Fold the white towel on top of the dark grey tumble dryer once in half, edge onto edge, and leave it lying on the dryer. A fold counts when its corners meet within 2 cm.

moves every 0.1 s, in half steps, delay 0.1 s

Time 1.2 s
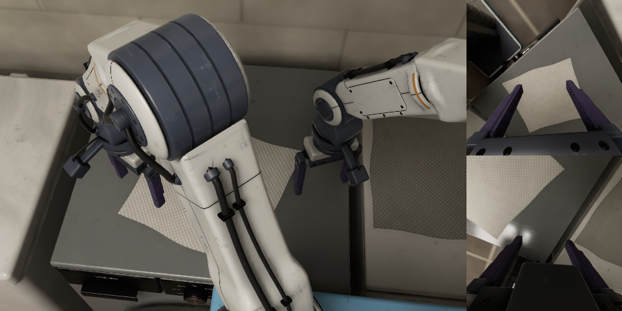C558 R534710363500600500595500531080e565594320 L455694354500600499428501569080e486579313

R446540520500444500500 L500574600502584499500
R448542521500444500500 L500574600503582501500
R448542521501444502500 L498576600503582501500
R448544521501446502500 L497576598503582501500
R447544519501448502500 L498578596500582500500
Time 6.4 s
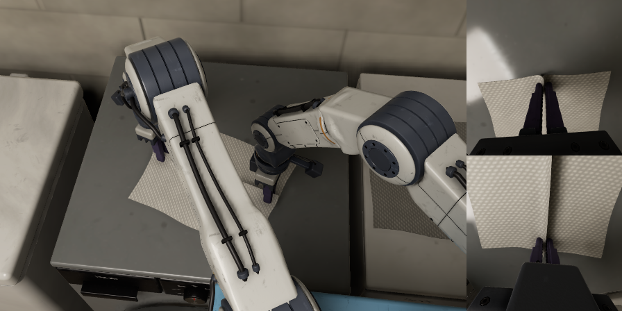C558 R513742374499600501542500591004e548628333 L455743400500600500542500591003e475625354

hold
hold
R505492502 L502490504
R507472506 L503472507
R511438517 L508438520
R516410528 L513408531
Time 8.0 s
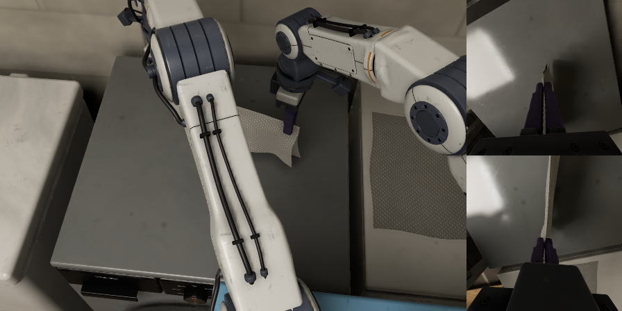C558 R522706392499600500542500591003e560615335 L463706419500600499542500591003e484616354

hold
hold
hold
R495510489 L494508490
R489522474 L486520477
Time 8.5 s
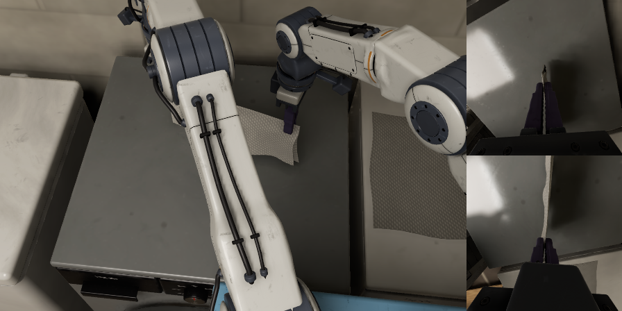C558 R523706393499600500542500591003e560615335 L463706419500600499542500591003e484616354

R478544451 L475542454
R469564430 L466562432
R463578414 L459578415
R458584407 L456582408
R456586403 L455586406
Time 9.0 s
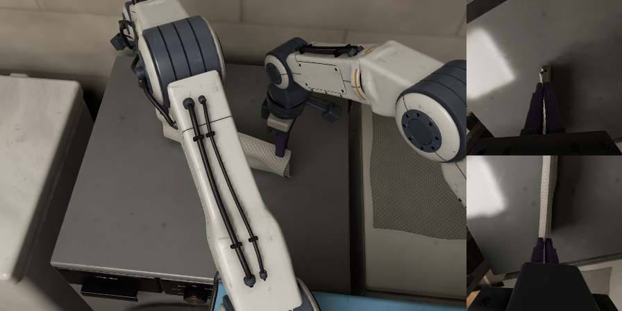C558 R517717380500600500542500591003e554614330 L458718406500600499542500591003e479613350

R458588403 L455586406
R459586404 L458584407501500502500
R461582410 L460578413
R471566428 L468562431
R479546448 L476542452
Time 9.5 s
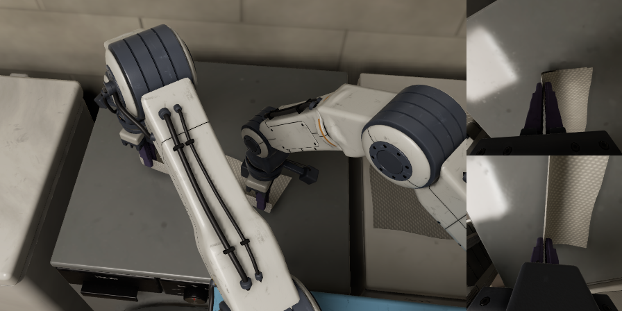C558 R508735361500600500542500591003e544620325 L448736387500600500542500591003e470615347

R488526470 L488522475
hold
hold
L500500500
hold
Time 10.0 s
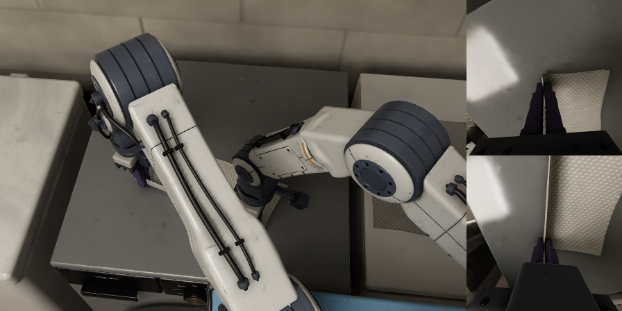C558 R505740356500600500542500591003e542621323 L446740382500600500542500591003e468616346

R500502496500500500513 L499500498500500500513
R496506484 L493506488
R487510473500500500510 L486510471500500500510
R481510458 L481512458
R478508453500500500510 L478508451500500500510
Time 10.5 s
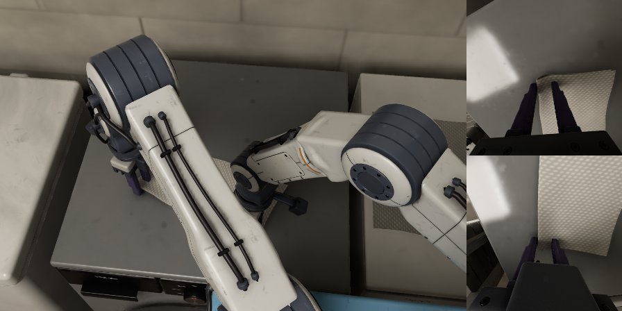C558 R504741352500600500542500591026e540621322 L444741378500600500542500591026e466616345

R478504451 L478504451
R477494455500500500524 L481496454500500500524
R483462464 L486462465
R488424477500500500520 L490424476500500500520
R495390489 L495390489
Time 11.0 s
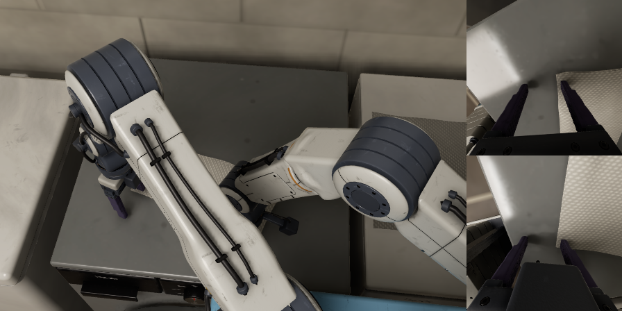C558 R500738343500600500542500591075e538619317 L441738370500600500542500591074e463613341

R499382498 L498382496
R501412502 L500412500
R503454501
hold
hold
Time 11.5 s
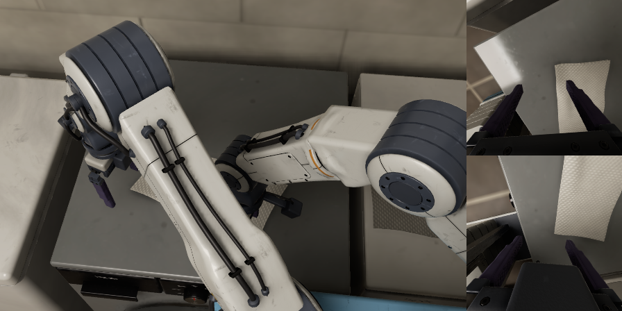C558 R500720343500600500542500591080e543606312 L440720369500600500542500591080e468599333

R500500500 L500498500
hold
hold
hold
hold
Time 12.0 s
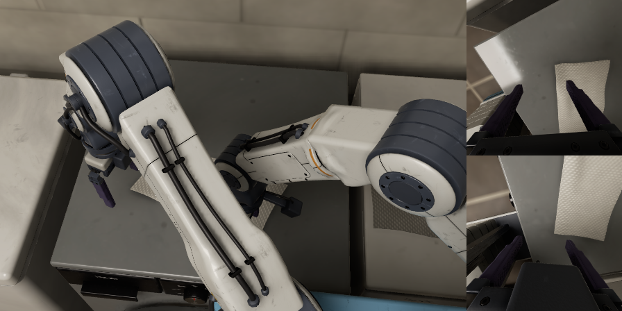C558 R500720343500600500542500591080e543606312 L440720369500600500542500591080e469599333

hold
hold
hold
hold
hold
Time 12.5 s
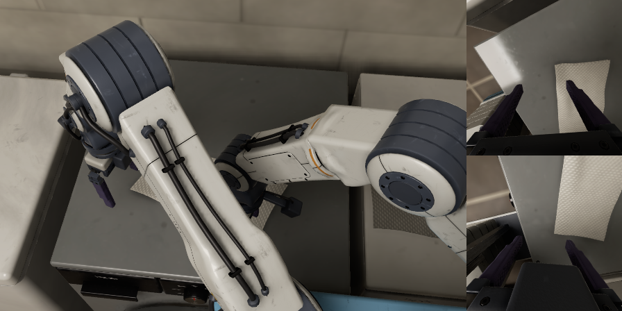C558 R500720343500600500542500591080e543606312 L440720369500600500542500591080e469599333

done
